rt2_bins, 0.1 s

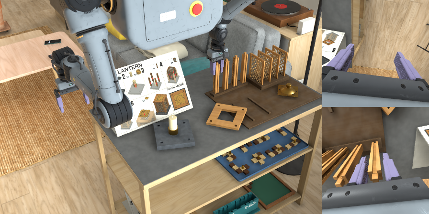R 358 -474 974, 1 0 -100, -1 100 0, 36. L 275 280 1109, 0 0 -100, 0 100 0, 94. Base. Camera -991 533 1966, 72 -36 -59, -48 -87 -5

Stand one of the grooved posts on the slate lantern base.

0 128 128 128 128 128 128 255 128 128 128 128 128 128 0 128 128 128
